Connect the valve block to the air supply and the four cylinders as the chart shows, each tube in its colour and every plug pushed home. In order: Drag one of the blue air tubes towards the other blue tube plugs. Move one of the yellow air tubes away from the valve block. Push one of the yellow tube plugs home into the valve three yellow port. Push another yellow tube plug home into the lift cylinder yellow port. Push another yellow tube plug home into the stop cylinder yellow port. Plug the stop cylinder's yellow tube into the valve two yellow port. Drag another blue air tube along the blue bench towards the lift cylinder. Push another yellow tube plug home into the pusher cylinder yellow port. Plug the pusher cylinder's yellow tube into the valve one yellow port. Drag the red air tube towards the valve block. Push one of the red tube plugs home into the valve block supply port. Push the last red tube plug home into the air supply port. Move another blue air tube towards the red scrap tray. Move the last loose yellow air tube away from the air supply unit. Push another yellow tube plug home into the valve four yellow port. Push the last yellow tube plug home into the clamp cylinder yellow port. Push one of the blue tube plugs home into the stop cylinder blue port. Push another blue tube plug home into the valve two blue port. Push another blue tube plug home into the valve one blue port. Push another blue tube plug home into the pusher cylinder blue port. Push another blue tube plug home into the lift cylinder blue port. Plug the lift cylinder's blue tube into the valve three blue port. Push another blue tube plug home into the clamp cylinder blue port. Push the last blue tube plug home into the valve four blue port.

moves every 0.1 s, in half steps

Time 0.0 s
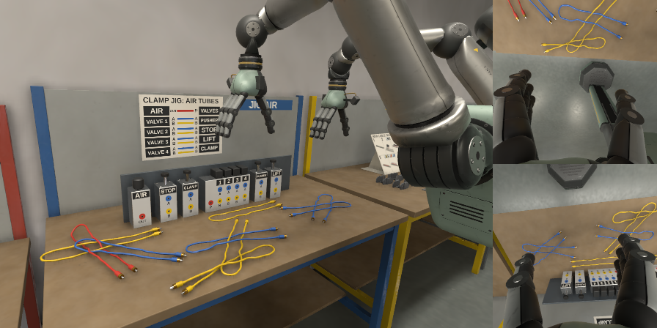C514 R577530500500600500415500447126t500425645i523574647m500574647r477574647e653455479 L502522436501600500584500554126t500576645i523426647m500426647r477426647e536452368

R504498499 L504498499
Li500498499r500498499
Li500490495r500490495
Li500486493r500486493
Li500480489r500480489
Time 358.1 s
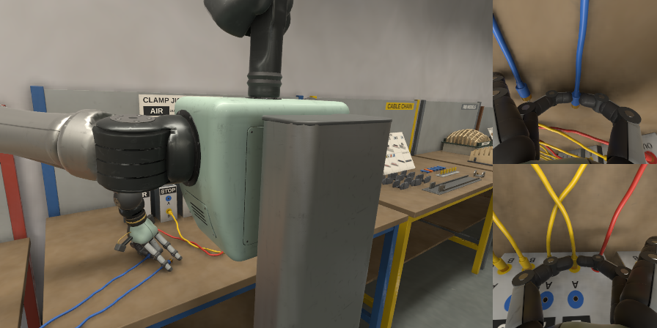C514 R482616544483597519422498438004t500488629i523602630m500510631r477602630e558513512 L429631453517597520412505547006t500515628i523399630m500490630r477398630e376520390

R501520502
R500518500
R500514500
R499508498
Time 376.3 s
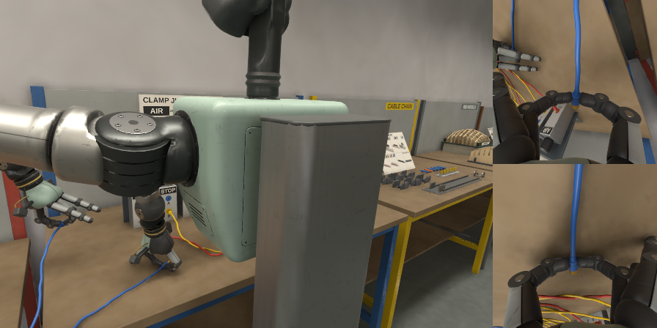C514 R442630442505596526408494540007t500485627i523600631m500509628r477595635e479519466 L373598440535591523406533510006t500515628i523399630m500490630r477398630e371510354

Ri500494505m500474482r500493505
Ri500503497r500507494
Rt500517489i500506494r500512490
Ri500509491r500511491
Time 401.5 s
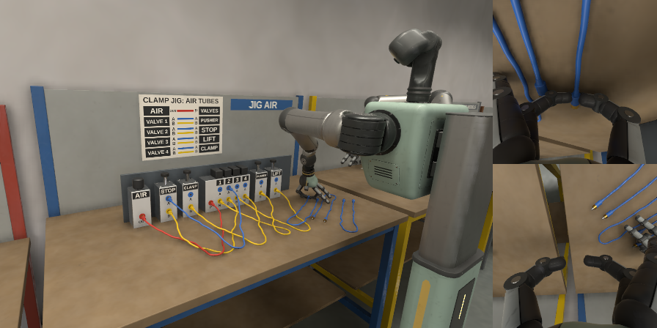C514 R651584612495600508416500445024t500478629i523603628m500520630r477603629e721499582 L587630598515597522408505539006t500514627i523399630m500490629r477397628e545522524

R485502492503510501500 L476448472499488496500
R470508484503520503500 L454448447499482496500
R446518475505530503500 L442454435499480496500
R425526467505536503500 L438460429498480494500e426466444
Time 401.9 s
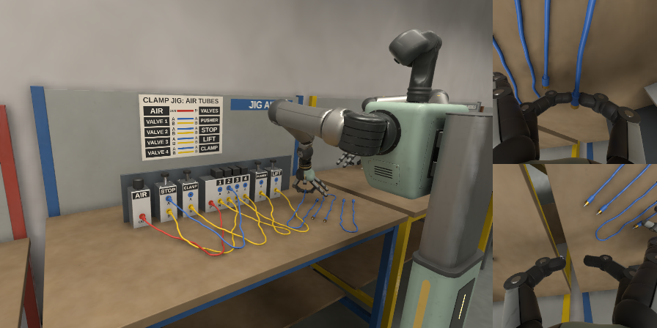C514 R646585611495599510411500454024t500478629i523603628m500520630r477603629e716499584 L581620591514596523405507530006t500514627i523399631m500490629r477397628e531515516

R413532464506538505500 L435464428498478494500
R411532465508538504500e403488531 L435466428499478496500
R411532465508540504500e393492527 L437466428498480494500
R413532464508540504500e390500522 L437468426498480492500
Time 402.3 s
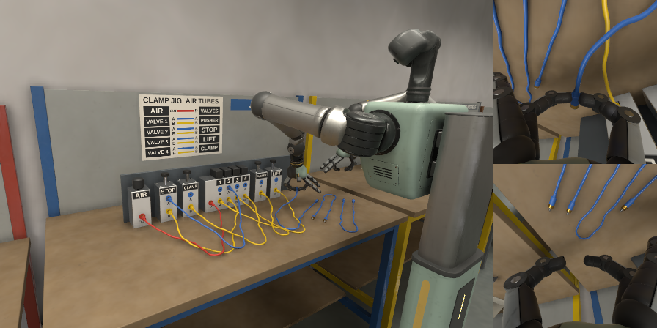C514 R625593603497599517401500485024t500478629i523603628m500520630r477603629e695496591 L565612574514596525401512512006t500514627i523399631m500490629r477397628e515509501

R413532463508540506500e383508516 L437470426499478492500
R411532463508540506500e379512509 L437472426499478490500
R416534466508540504500e379518501 L435474426498478488500
R421534468508538504500e387524494 L435478426500478487500
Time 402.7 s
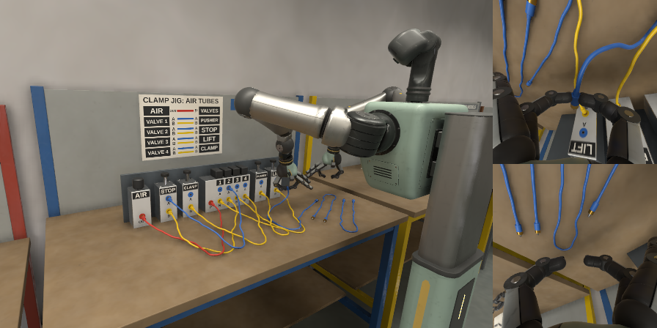C514 R606601596501597523401497516024t500478629i523603628m500520630r477603629e669498593 L551606558517595527402519495006t500514627i523399631m500490629r477397628e503507480

R437540472507532502500e403530491 L435478426500478487500
R459540482504524501500e428532491 L440478431500480487500
R481538491503514501500 L450480440501482489500
R497532497503508501500 L459482450501484491500
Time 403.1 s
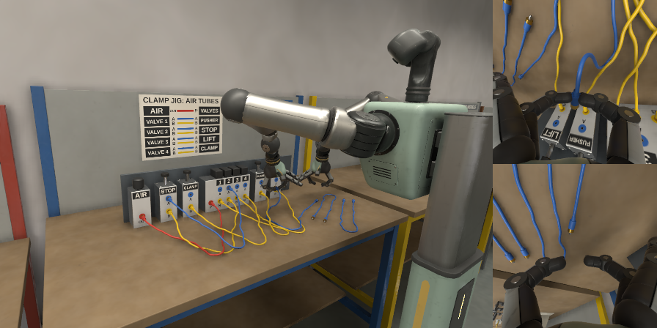C514 R595610592505597526406496534024t500478629i523603628m500520630r477603629e653504591 L537601543522593531406529480006t500514627i523399631m500490629r477397628e495508456

R504518501 L474488464500486494500
R504504501501500502500 L483492478501488496500
hold
L499498498499498498500
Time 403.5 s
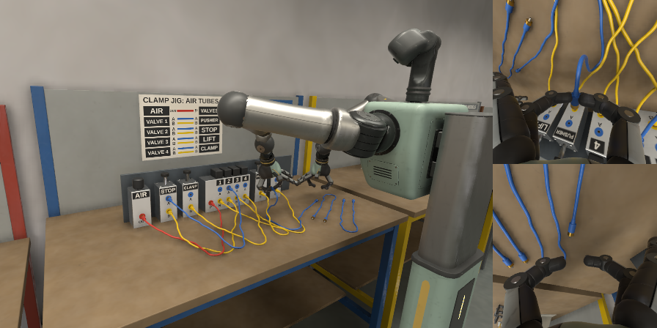C514 R596612592505596526407495535024t500478629i523603628m500520630r477603629e652506591 L533599538523591534409532473006t500514627i523399631m500490629r477397628e494510446

hold
hold
hold
hold
R504500499 L504498501
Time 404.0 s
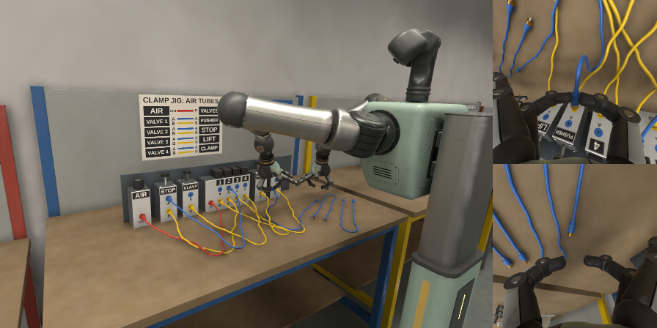C514 R596612592504596526407495535024t500478629i523603628m500520630r477603629e652506591 L533599538523591533410533473006t500514627i523399630m500490629r477397628e494510446

R504500501
hold
hold
R504498499
hold
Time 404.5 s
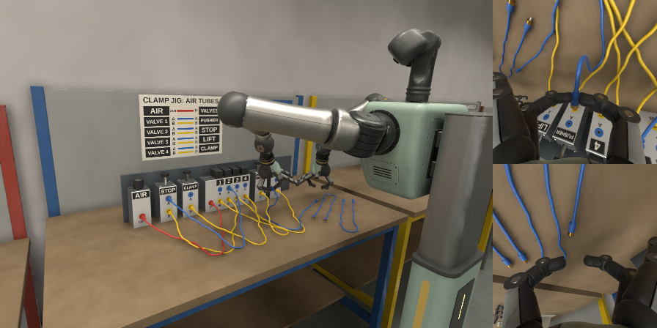C514 R596612592505596526407495535024t500478629i523603628m500520630r477603629e653506591 L533599539523591533410533473006t500514627i523399630m500490629r477397628e494510446

R501504497500504500500
R496516493500514500500
R492528488500522500500
R489536487500528500500
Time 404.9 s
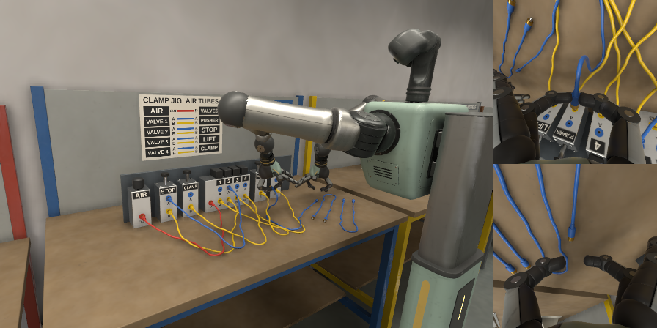C514 R595616591507596526410495544024t500478629i523603628m500520630r477603629e649509591 L533599538523591533410533473006t500514627i523399630m500490629r477397628e494510446

R491538486500528500500
R494538489500520500500
R498534492501512502500
R501530497501506502500e486520496
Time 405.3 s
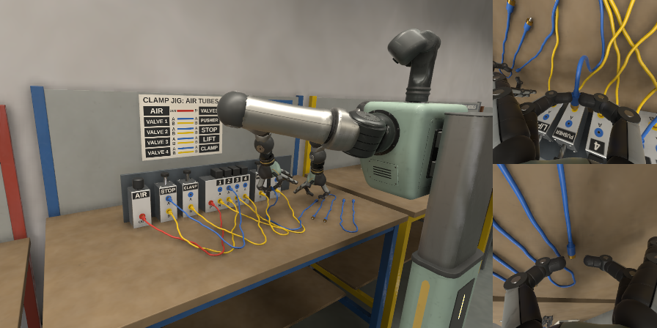C514 R593624589511596524418495558024t500478629i523603628m500520630r477603629e644516590 L533600538523591533410533473006t500514627i523399630m500490629r477397628e494510446

R502524499e491512497
R502516499
R502508499
R502502499
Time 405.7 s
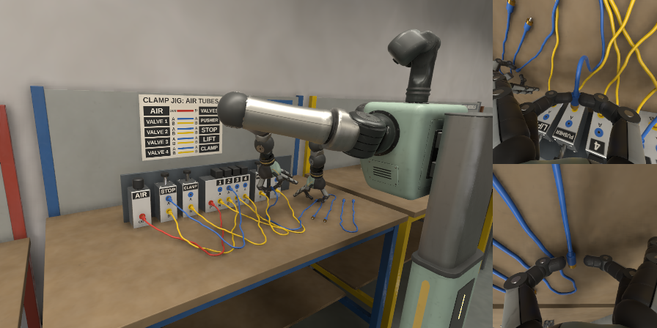C514 R593628589511596524419495558024t500478629i523603628m500520630r477603629e643518589 L533600538523591533410533473006t500514627i523399630m500490629r477397628e494510446

R500502500
R495502504
R492502507
R490504509
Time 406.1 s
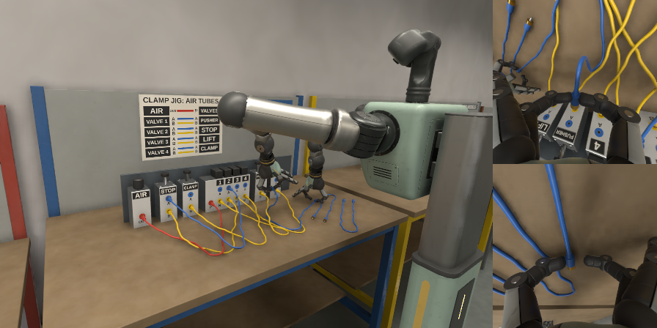C514 R592629590511596524419495558024t500478629i523603628m500520630r477603629e642519589 L533599538523591533410533473006t500514627i523398630m500490629r477397628e494510446

R490506509
R492506507
R495506504
Rt500502500
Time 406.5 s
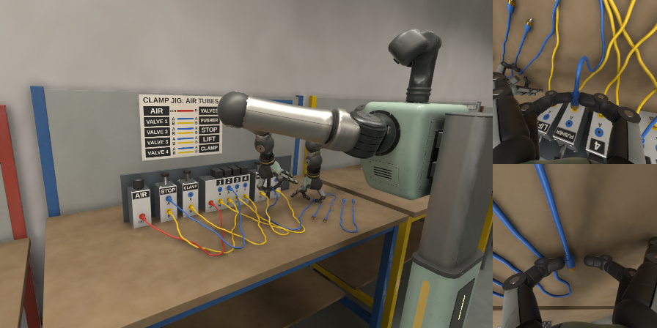C514 R590629591512596524419495558026t500476629i523603628m500520630r477603629e640520588 L533599538523591534410533473006t500514627i523398630m500490629r477397628e494510446

Rt500503500
hold
Rt500504500
hold
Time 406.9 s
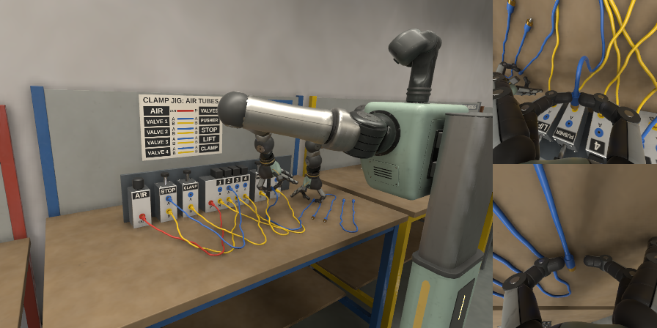C514 R590630591512596524419496558026t500476629i523603628m500520630r477603629e640520588 L533599538523591533410533473006t500514627i523398630m500490629r477397628e494510446

R500506500t500501500m500497500
R497506497m500495500
R497508497501500504500
Rm500495500
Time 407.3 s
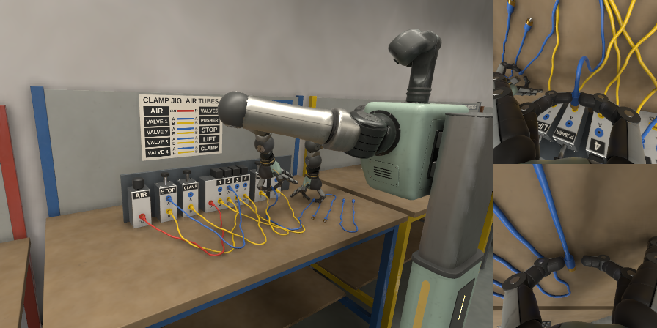C514 R589630591511596524419495558023t500476628i523603628m500516630r477603629e640520588 L533599538523591533410533473006t500514627i523398630m500490629r477397628e494510446

R499506496m500495500
hold
Rm500495500 L502498499
Rm500495501
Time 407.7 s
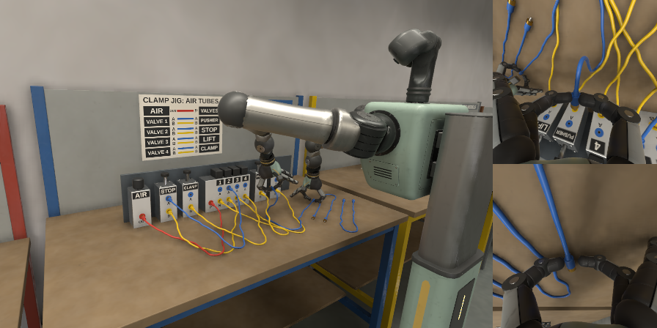C514 R589630591511597524419495558018t500476628i523603628m500512630r477603629e640520588 L533599538523591533410533473006t500514627i523398630m500490629r477397628e494510446

hold
Rm500495500
Rm500494500
hold
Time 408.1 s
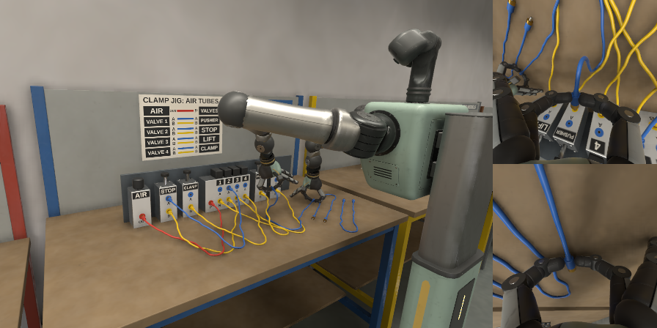C514 R589630591511597524419495558013t500476628i523603628m500507631r477603629e640520588 L533599538523591533410533473006t500514627i523398630m500490629r477397628e494510446

Rt500502501m500499500
Rt500511497i500497503m500489492r500498502
Rt500518492i500495505m500479482r500495504
Rt500523488i500494505m500472474r500493506
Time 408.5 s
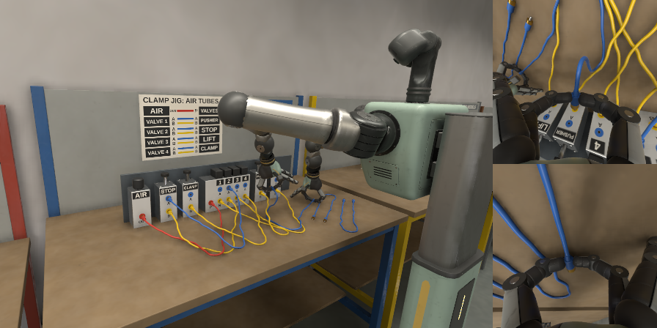C514 R589630591511597524419495558008t500478628i523602629m500504630r477602630e640520588 L533599538523591533410533473006t500514627i523398630m500490629r477397628e494510446

Ri500494505m500473476r500493505
Ri500494505r500494505
Rt500521489i500494505m500472475r500494505
Ri500494505m500471475r500493504
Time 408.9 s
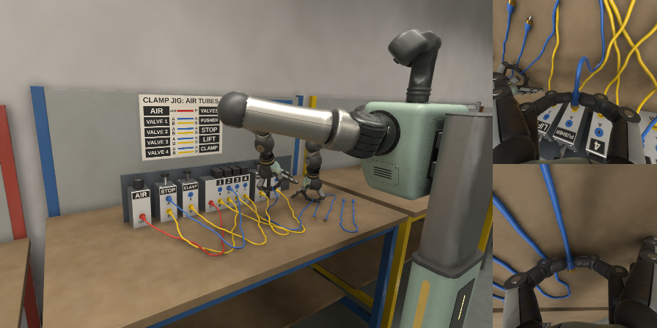C514 R589630591510597524419495558006t500480627i523599632m500504630r477595636e640520588 L533599538523591533410533473006t500514627i523398630m500490629r477397628e494510446

Ri500493505r500494504
Ri500492506r500496503
Rt500521488i500505495r500510492
Ri500507493r500513490
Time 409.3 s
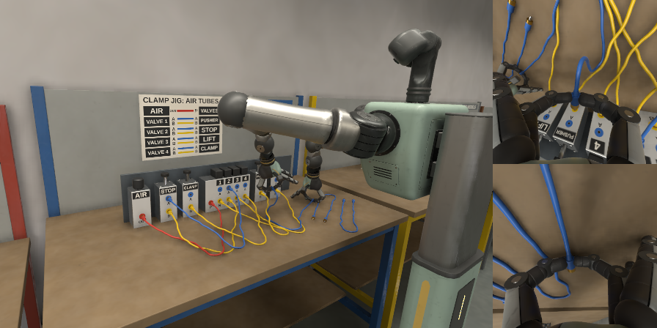C514 R589630591510597524419494558006t500481628i523598633m500505631r477591639e640520588 L533599538523591534410533473006t500514627i523398630m500490629r477397628e494510446

Ri500507494r500508494
Ri500501500m500470474r500507494
Ri500497503r500507494
Ri500498502
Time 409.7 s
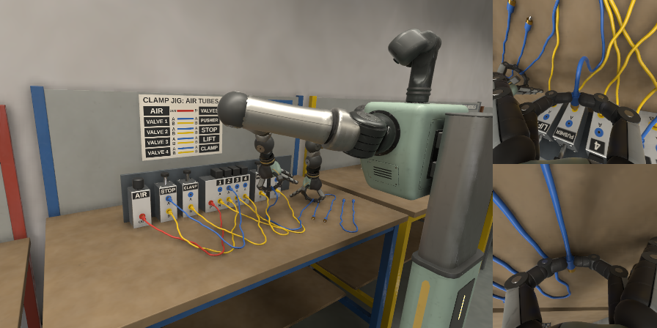C514 R589630591510597524419495558006t500481628i523602629m500505631r477599633e640520588 L533599538523591533410533473006t500514627i523398630m500490629r477397628e494510446

Rr500506495
hold
hold
hold
R502486499503498501500 L485494498499496498500
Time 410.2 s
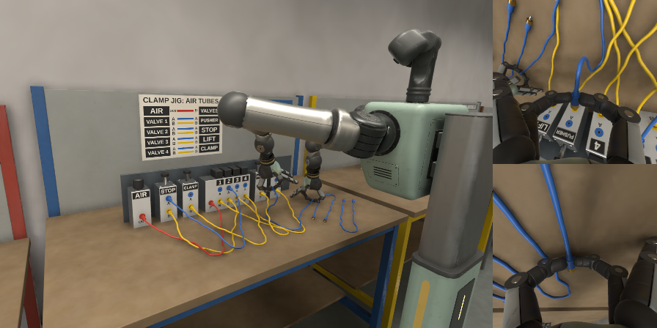C514 R589630591511597524419495558006t500481628i523602630m500505631r477603629e640520588 L533599538523591533410533473006t500514627i523398630m500490629r477397628e494510446

R502462499503496501500 L464488499501492496500
R499432496503492501500 L440486496500490494500e500496475
R490416488503486503500 L422488493500488494500
R473424473503472503500e497446490 L414490494501486491500
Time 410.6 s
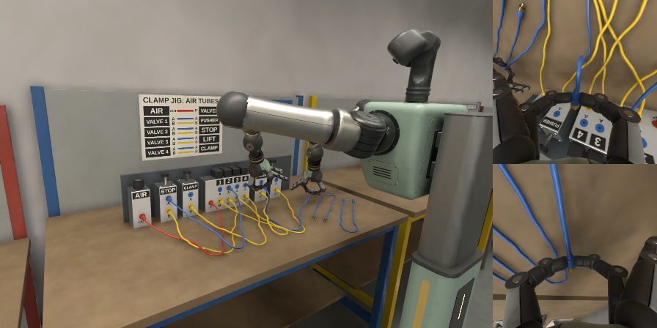C514 R587617590507596526415492552006t500482628i523602630m500505632r477603629e643512588 L520597538524590535413537466006t500514627i523398630m500490629r477397628e494510440

R451438457501458504500e479454481 L408496493503484489500
R438452448502450508500e478468482 L406502494504484486500
R432460444504448511500e480474483 L406508496505486484500
R433464446502448514500 L410514499505486484500
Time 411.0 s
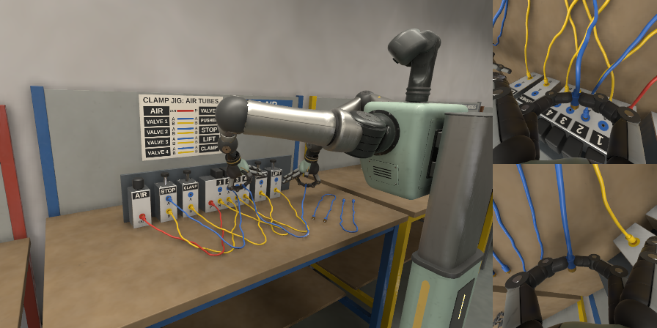C514 R576607581495596528404487524006t500482628i523602630m500505632r477603629e639503585 L502597537529587540421545459006t500514627i523398630m500490630r477397628e494513436

R435464447501448516500 L419522503506486486500
R434464445500448519500 L437530512505490490500
R437464447498450521500e509494503 L458534520505494494500
R440466450495452523500e518500509 L479530521
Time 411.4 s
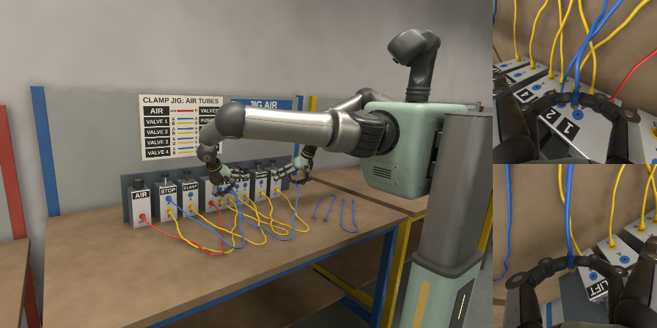C514 R558598567470593521405474481006t500482628i523602630m500505632r477603629e639500584 L485604540535582546430555455006t500514627i523398630m500490630r477397628e494517440

R441468452493452523500e521504512 L490524516
R453474458491460519500 L498510507
R464478467491468518500
R479486479492476513500 L502498499500498500500
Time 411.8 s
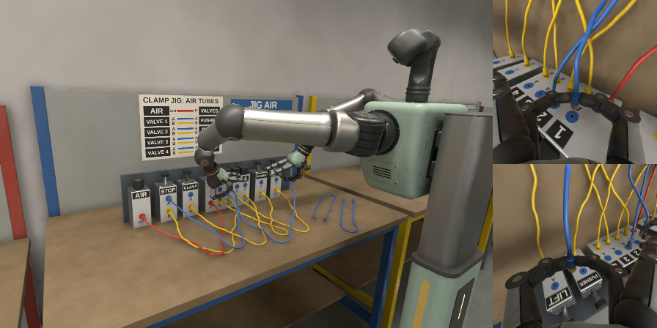C514 R547593558452588504420459456006t500482628i523602630m500505632r477603629e643502586 L483608542534582547430555454006t500514627i523398630m500490630r477397628e493518444

R491492490495482510500
L504498499
hold
R504498499
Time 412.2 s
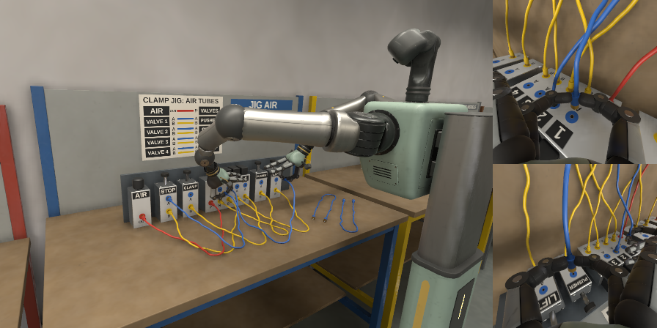C514 R545592557449586498426455451006t500482628i523602630m500505632r477603629e645503588 L483608542534581547431556454006t500514627i523398630m500490630r477397628e493519443

hold
L503496501500502500500
L502494506497506499500
L499492511494508495500
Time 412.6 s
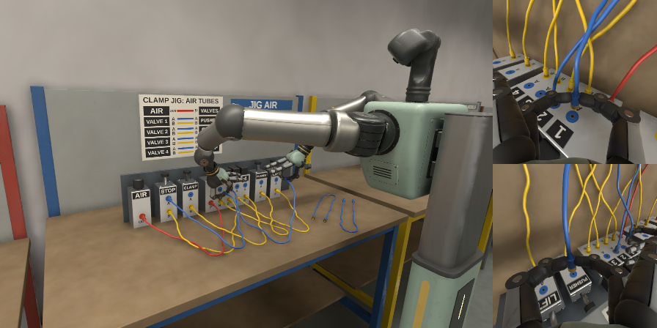C514 R545592557449586499426455451006t500482628i523602630m500505632r477603629e645503588 L483607542535581546430556455006t500514627i523398630m500490630r477397628e493518445

L497492516
L493496517
R502498499500498500500 L493498513
L493496513
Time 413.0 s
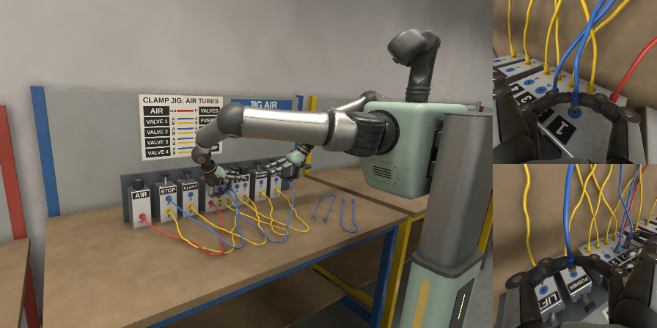C514 R545592557449586498426455450006t500482628i523602630m500505632r477603629e645503588 L481607546538582543430556455006t500514627i523398630m500490630r477397628e494518451

L495496510
R504498499 L499498509
hold
hold
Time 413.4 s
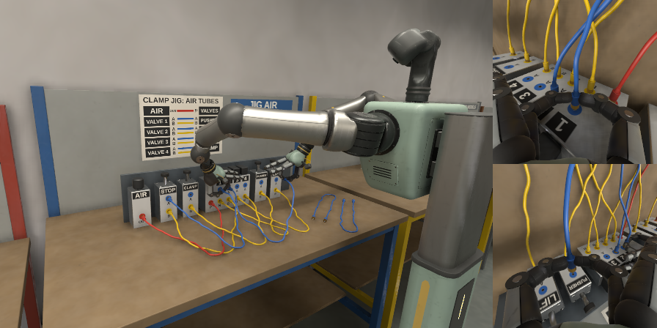C514 R545592557449586498426455450006t500482628i523602630m500505632r477603629e645503588 L480607547538582543430556455006t500514627i523398630m500490629r477397628e494518454

hold
L500496506
L497496509
L495496512
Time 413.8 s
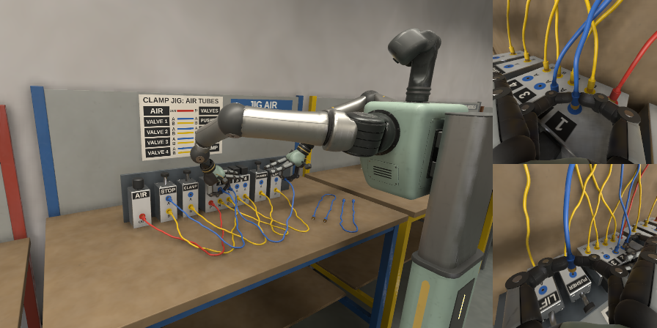C514 R545592557449586498426455450006t500482628i523602630m500505632r477603629e645503588 L480607548538582543430556455006t500514627i523398630m500490629r477397628e494518455

L496496514
L494496514
L493496517
hold
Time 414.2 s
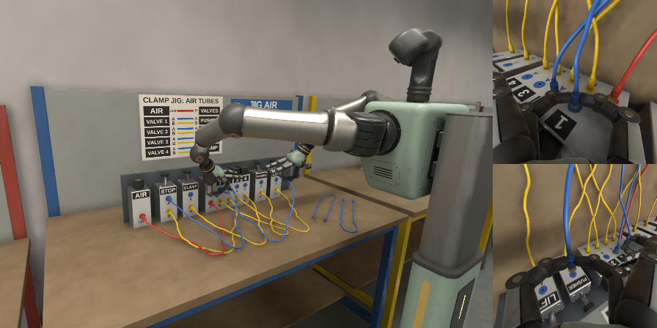C514 R545591556449586498426455450006t500482628i523602630m500505632r477603629e645503588 L479607549538582543430556455006t500514627i523398630m500490629r477397628e494518457

Li500499499
Lr500502503
Lr500506506
hold
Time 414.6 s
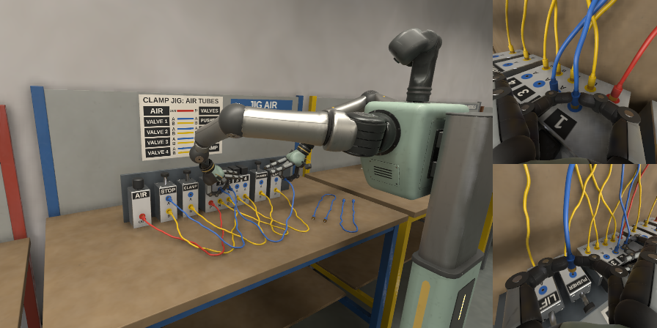C514 R545592556449586498426455450006t500482628i523602630m500505632r477603629e645503588 L479607549538582544430556456006t500514627i523399630m500490629r477397629e494519457

L496494514
L495494516r500504504
L493494517
hold
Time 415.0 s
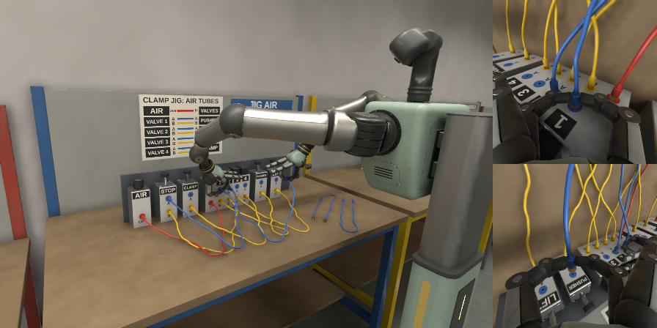C514 R545591556449586498426455450006t500482628i523602630m500505632r477603629e645503588 L479607549538581544430557456006t500514627i523399630m500490629r477397629e494519458

L493494517498498501500
hold
hold
R488512514496500501500 L496494514t500487492m500521485r500499499
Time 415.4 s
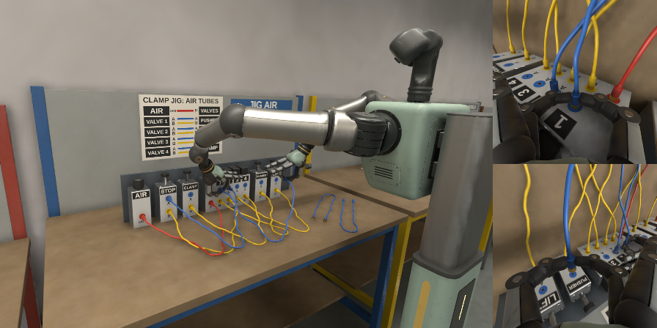C514 R545591556449586498426455450006t500482628i523602630m500505632r477603629e645504588 L479607549539581544430557456006t500514627i523399630m500490629r477398630e494519458

R474524529492500502500 L497494511t500495498i500499500m500508496
R460534546487498506500e493538504 L499494509t500501500m500501500r500499500
R450540556486498509500 L501494508m500500501
R454546554488498508500 Lt500501500i500500501m500499500
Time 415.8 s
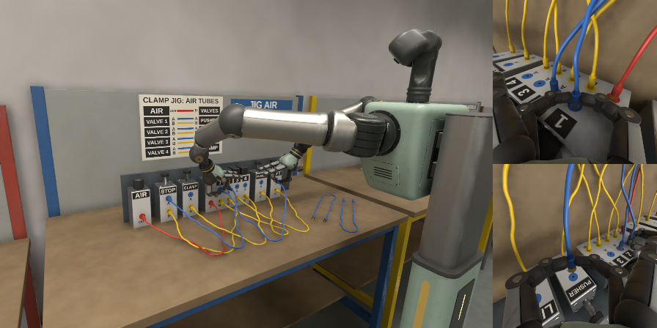C514 R536599565446583491428448454006t500482628i523602630m500505632r477603629e644511589 L479607549538581544430556457009t500516628i523399630m500489630r477398629e494519457

R464544545492498507500 L502496506t500501500i500502502r500498498
R477536534 L503496503t500503499i500502502m500497499r500496497
R488524523499500503500 L503492501t500507501i500499500m500492500r500497498
R497510511 L501480491t500508501m500491500r500501501
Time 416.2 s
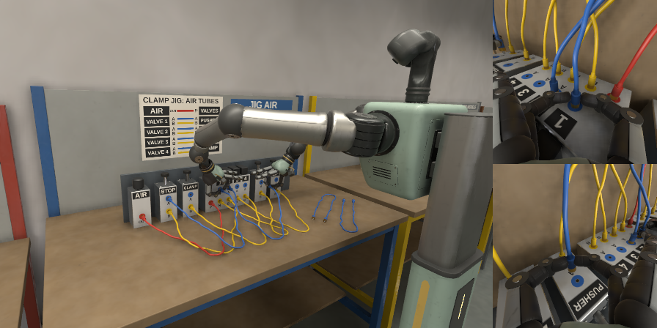C514 R530607573444582487430444455006t500482628i523602630m500505632r477603629e641519589 L479607549538581544429556457014t500518627i523401632m500486630r477397629e494519456

R501502504 L500464479494498502500t500505501m500493500
L509448455490498509500t500501501m500498501e503458470
L521440435485498517500e502450447
L540444422478500524500i500499499e502466441
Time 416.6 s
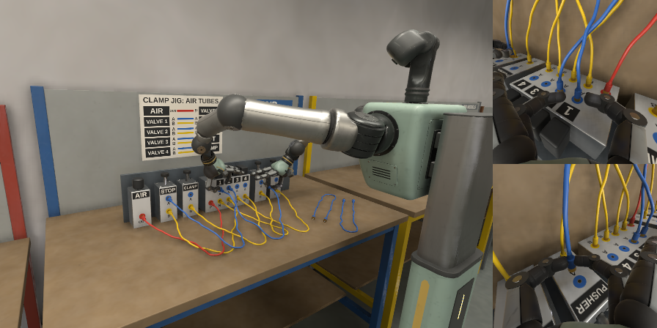C514 R530608574443581487430444455006t500482628i523602630m500505632r477603629e641520589 L479599543534585540427550454025t500522628i523398630m500479630r477398630e494511447

L556450417474502529500
L562458417472502532500
L561460422472500532500
L556464432473500527500e509464489
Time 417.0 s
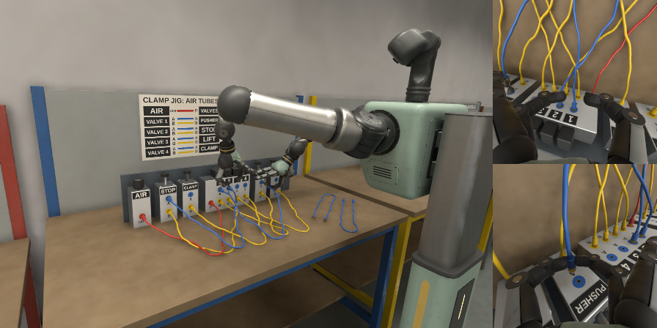C514 R530607574443581487430444455006t500482628i523602630m500505632r477603629e641520589 L491588523511597521418521447024t500522629i523398629m500480631r477398630e496506435

L546470441476500524500e509462503
L532478456481500519500
L523486472485500513500
L512492486492500507500
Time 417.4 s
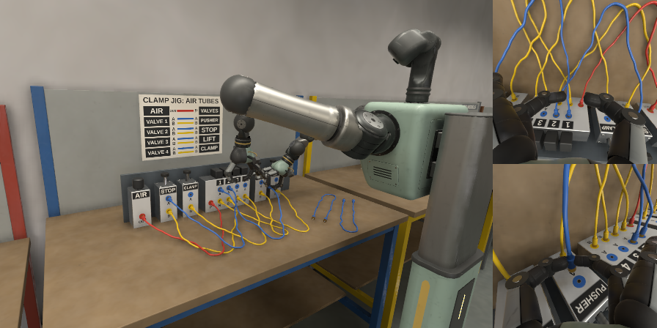C514 R530607574443581487430444455006t500482628i523602630m500505632r477603629e641520588 L498583513497600509417502445024t500522629i523397629m500480631r477398630e497500435

hold
hold
hold
R496490501497496499500
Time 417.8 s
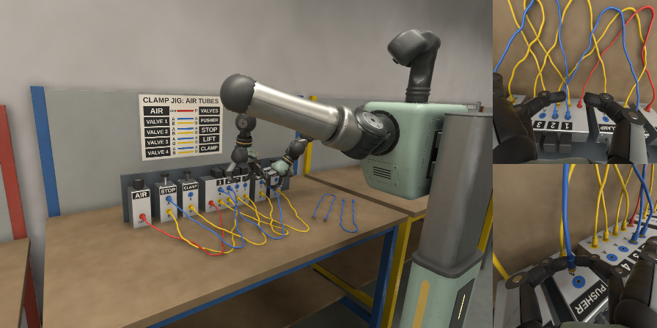C514 R530607574443581487430444455006t500482628i523602630m500505632r477603629e641520588 L498583512495600507417500445024t500522629i523397629m500480631r477398630e497499435

R491482505496492499500
R487484512
R488494516
R491498518
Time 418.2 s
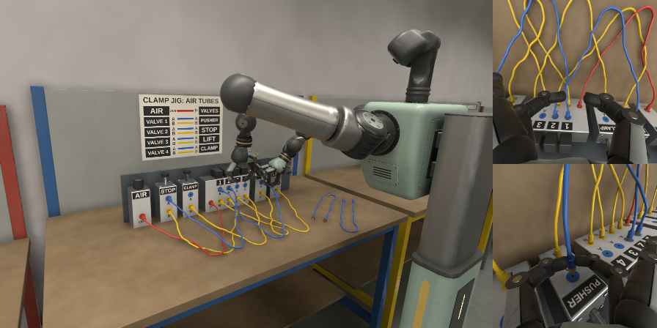C514 R527605576444581483432444454006t500482628i523602630m500505632r477603629e639519587 L498583512495600506417500445024t500522629i523397629m500480631r477398630e497499435

R492498515
R495498512500500500500
R498498507
hold
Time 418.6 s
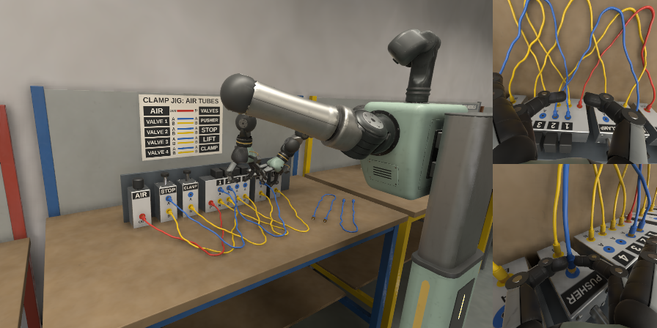C514 R525605578444581483431444454006t500482628i523602630m500505632r477603629e637520586 L498583512495600507417500445024t500522629i523397629m500480631r477398630e497499435

R499498504
hold
hold
R499498509500500500500
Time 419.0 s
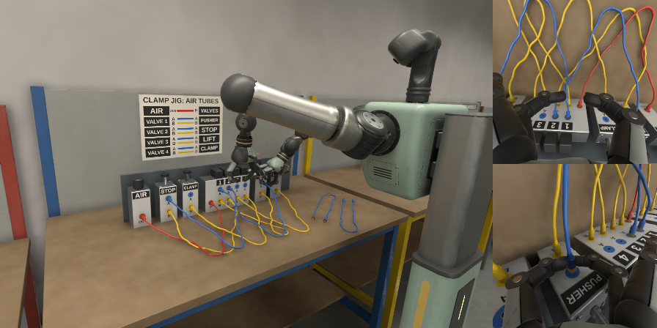C514 R525605578444581483431444454006t500482628i523602630m500505632r477603629e637520586 L498583512495600507417500445024t500522629i523397629m500480631r477398630e497499435

R495496512e487498492
R494496514e487498492
R492496515e487500492
R493496517
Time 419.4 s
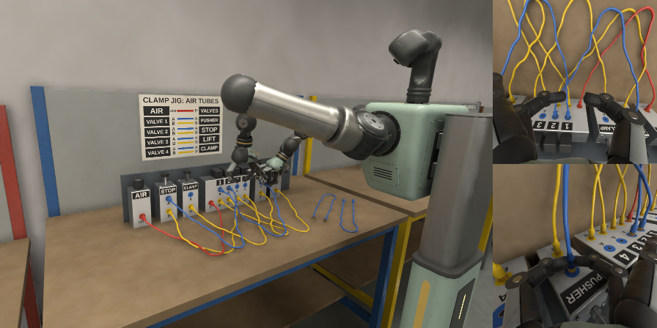C514 R525605579445582483431444454006t500482628i523602630m500505632r477603629e636520586 L498583512495600507417500445024t500522629i523397629m500480631r477398630e497500435

R491496519
hold
Rr500504495
R496496514500504500500
hold
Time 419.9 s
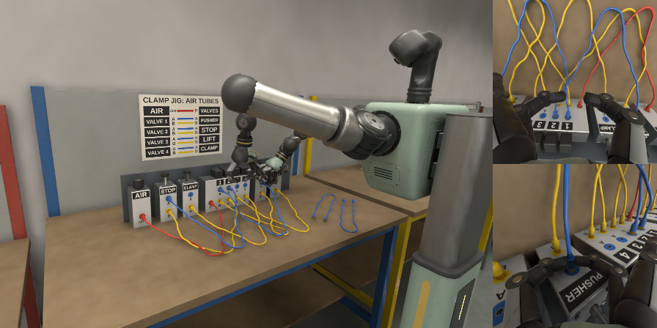C514 R524605580445582483432444453006t500482628i523602630m500505632r477603629e635520585 L499583512495600507417500445024t500522629i523397629m500480631r477398630e497500435

Rr500505495
R493496517
R491496519
R491496519
